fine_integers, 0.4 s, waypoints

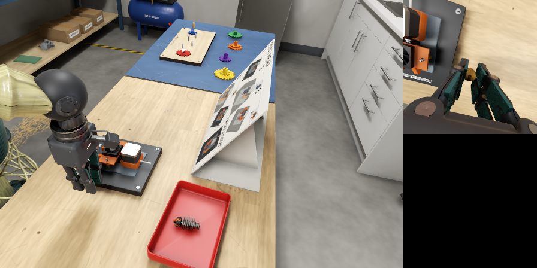R 665 5 78, 0 0 -100, 22 -98 0, 17. Camera 1025 -255 573, -26 71 -65, 91 41 8
66544,451,7788,-31181,-3495,-14,1726

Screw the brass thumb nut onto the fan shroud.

65883,3229,10812,-31196,-3490,-3,957
